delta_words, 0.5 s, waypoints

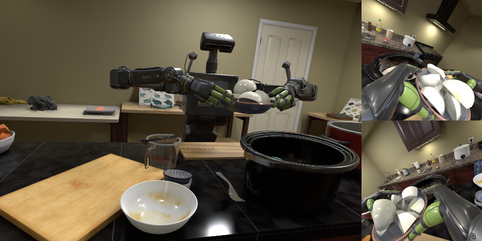R 173 88 799, 88 45 18, 23 -6 -97, 96, tips 14 -15 122, 24 103 125, 6 105 126, -10 40 66, -21 39 59. L 329 86 825, -89 44 -13, -11 6 99, 96, tips 14 16 121, 24 -108 123, 6 -106 125, -9 -40 66, -21 -39 60. Base. Camera 325, 2 22 98, 100 -8 0

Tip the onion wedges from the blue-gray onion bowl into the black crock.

R right 7 up 4 away 3 tipaway 0 close 10t512526506i497498500m505491501r500500499l500500500 L left 10 up 3 away 4 cw 1 close 3t505492502i500500500m505527501l500500500 B499519530
